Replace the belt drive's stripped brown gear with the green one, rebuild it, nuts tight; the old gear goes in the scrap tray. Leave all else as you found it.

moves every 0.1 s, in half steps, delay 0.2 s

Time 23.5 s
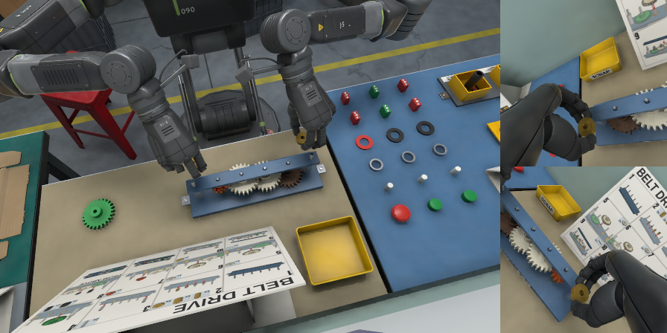C562 R465641329500600501555500417022t516528624i524565625m506565625r490541557l479540552e372600355 L523641342500600499445501583023t515472624i524435626m506435625r490458557l478459551e578605400

R504580548r500501499l500501499 L476582541t501487497i499506498m500506498e494544502
R502576529 L485580527t500490497i499505498m500505498e495544504
R499562516 L493566513t500490498e495536504
R498546507r500502499 L494546505
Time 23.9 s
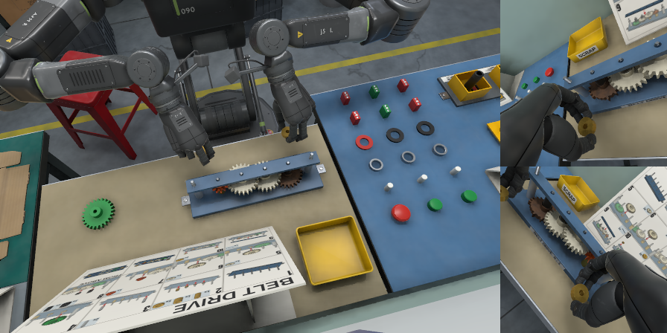C562 R466656341500600501555500417022t516528624i524565625m506565625r490542556l478541551e373608355 L517656353500600500445500583022t515472624i524435625m506435625r490458556l478458551e577613401

R498522504 L497522500t500489497i499506499
R498508501 L498508501i499505499
Lt501489497
Lt501487497i499506498
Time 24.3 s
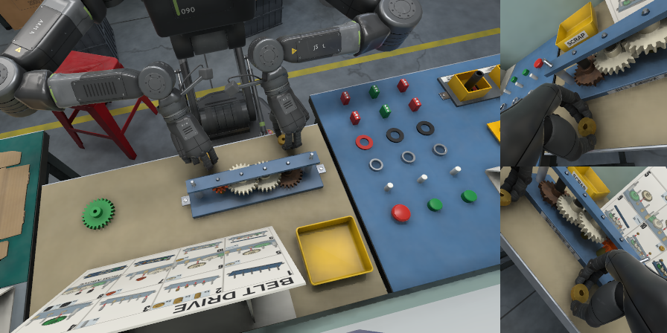C562 R466664342500600501555500417022t516528624i524565625m506565625r490543556l478542551e373611356 L516664354500600500445500583023t514473624i524435625m506435625r490458556l478458551e577616401

Lt501488497
Rt500508498i499496499m500496498 Lt501494499i499503499m500503499
Rt500501500i500499500m500499500 Lt500501500i500500501m500501500
Rt500499500i500501500m500501500 Li500499500m500499500
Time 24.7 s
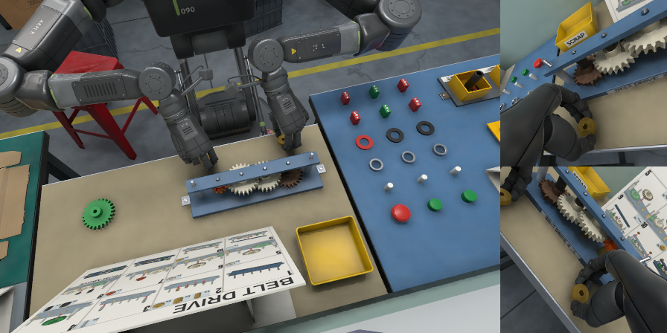C562 R466664342500600501555501417022t516528624i524565625m506565625r490543556l478542551e373611356 L516664354500600500445500583023t515472624i524435625m506435625r490458556l478458551e577616401

Rt500499500i500502500m500502500 Lt500502500i500498500m500498500
Rt500498500i500503500m500503500 Lt500501500i500497500m500497500
Rt500498500i500503500m500503500 Lt500503500i500496500m500497500
R500488503t500492500i500508500m500509500r500498504l500499503 L500488500t500510500i500489500m500491500r500500503l501502502
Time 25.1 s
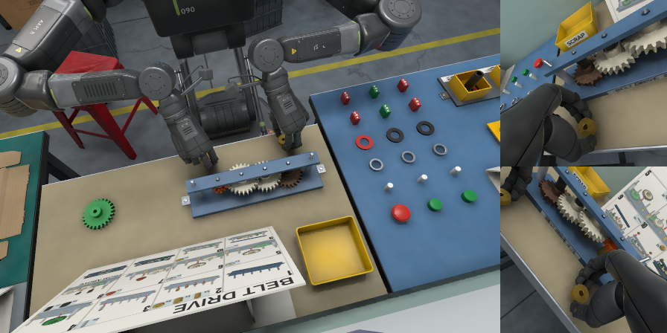C562 R466664342500600501555501417026t515525625i524567625m506567625r490543556l478542551e373611356 L516664354500600500445500583026t514474624i524434625m506433625r490458556l478458551e577616401

R500466503t500492500i500509500m500509500 L500468500t500513500i500486500m500491500r500501504l501503503
R499436498500504500500r500498507l501498506 L502438496500504500500t501508500i499491500r501503504l501502505
R499408488500508500500r500500504l500499503e505446494 L504412489500508500500t501502500i499498500r500501505l500500504
R498400471500516500500r500500504l500500503e511440491 L513402475500516500500i500502500l500500503
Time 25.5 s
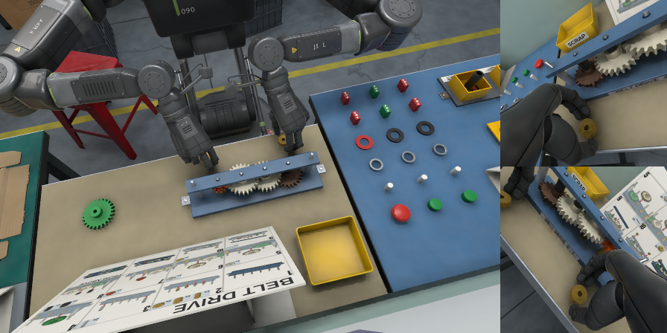C562 R466660342500600501555500417042t515518625i524576625m506576626r490542559l478541554e373608355 L516661353500600500445500584046t514484624i524422625m506424625r490458559l479461553e577614401

R497408447500524500500l500500502 L521408456500524500500i500502500r500500504
R495430422500528500500r500500502 L534426436500528500500t500499500r500500502l500500502e520456520
R495448405500532500500r500500502 L543442418498532501500r500500502
R494476408500530500500l501500501 L544472420498532501500l500500502
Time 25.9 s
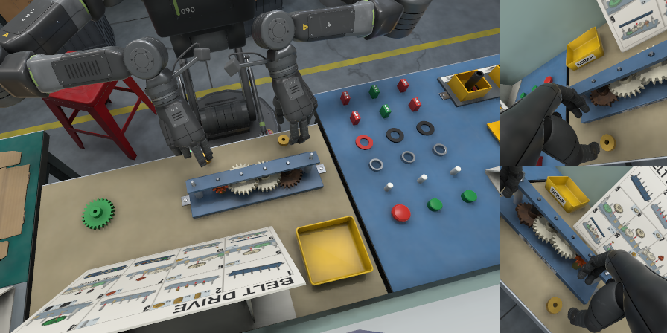C562 R465643334501600501544501410046t515517625i524577625m506577626r490541564l478540558e375598354 L519643347500600500456500590047t515484624i524423625m506423625r490460564l478461557e580604402

R497510424498528501500r500499501 L538508435498528501500r500500501
R499536450498520501500r500499501 L525534458499518498500
R498544478l500499501 L512544480499508498500
R500540497 L503542498
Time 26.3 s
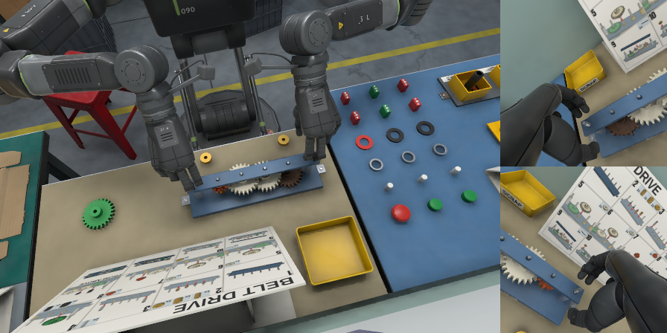C562 R465640317500600501526501403046t515517625i524577625m506577626r490541566l479540559e380598352 L527640332500600501475499597046t515484624i524423625m506423625r490460566l478461559e582604406

R499534506 L501534504
R499524506 L501524504
hold
hold
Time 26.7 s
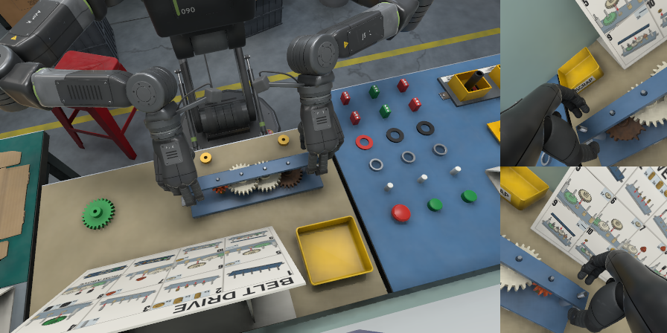C562 R465648316501600501524501403046t515517625i524577625m506577626r490540566l479539560e380602352 L528648331500600500476500597046t515484624i524423625m506423625r490460566l478461559e583608407

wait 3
Rt500506500i500494500m500494500 L500498503t500495500i500505500m500505500
R500496503t500511500i500489500m500488500 Lt500489500i500511500m500511500
Rt500502500i500497500m500497500 Lt500489500i500512500m500512500
R500494503t500507499i499497500m500497499r500500499l500501499 L500498503t500498500i500501500m500501500
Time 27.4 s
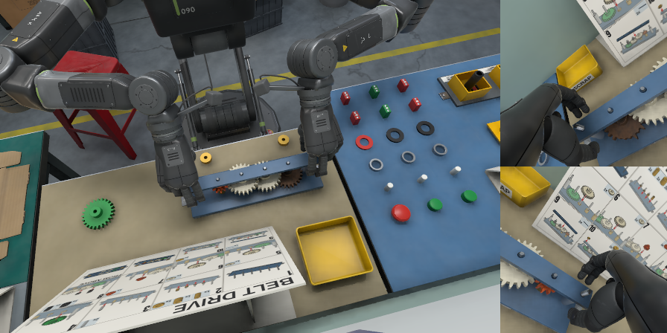C562 R465649316501600501524500403040t515519625i524574625m506574626r490540566l479539560e380602352 L528649331500600500476500597042t515482624i524425625m506425625r490460566l478461559e583608407

Rt500501500i500497500m500497500r499500500l501500500 Lt500494499i500502499m500502499r500500499l501500499
Rt500504500i500494500m500495500 L500498503t501486496i499505498m500505497r500500497l501500497
Rt500499500i500498500m500498500 Lt501481495i499510498m499510497
R500496500t500508498i499497499m500498498r500500499l500500499 L500494500r500500497
